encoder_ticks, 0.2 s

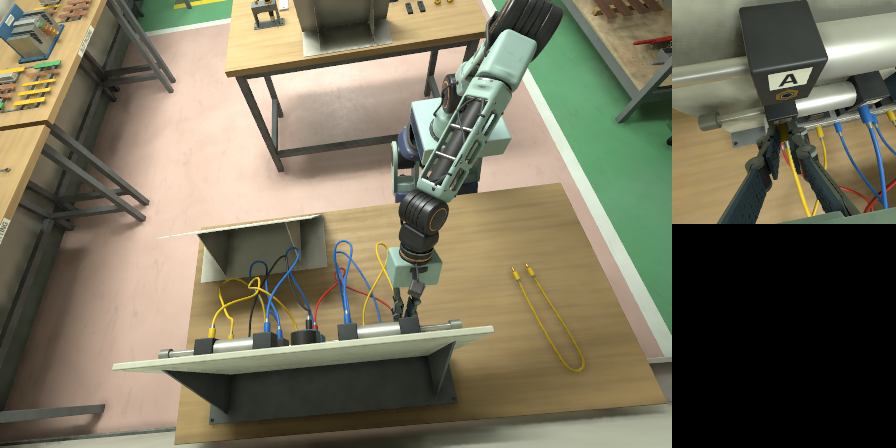R joints 4 28 -32 98 39 32 -60, 608 -274 208, 50 -15 -85, 0 -98 18, 13. Torso joints 368. Base. Camera 738 -357 967, -46 -6 -89, 9 99 -11
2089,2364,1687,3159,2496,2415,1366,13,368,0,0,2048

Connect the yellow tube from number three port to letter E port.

2087,2367,1685,3155,2492,2422,1371,29,368,0,0,2048
